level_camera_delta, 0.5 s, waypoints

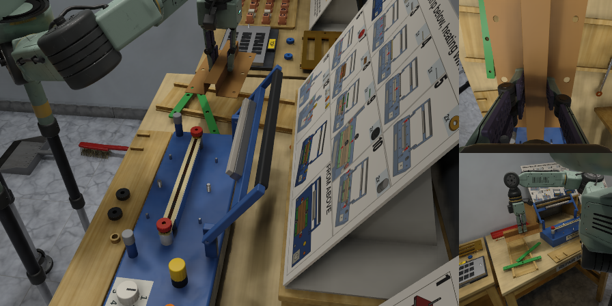R -35 507 927, 0 100 0, 97 0 -25, 26. Base. Camera 660, -2 64 77, 100 4 0

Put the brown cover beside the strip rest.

R589561514500507500495 B500500500
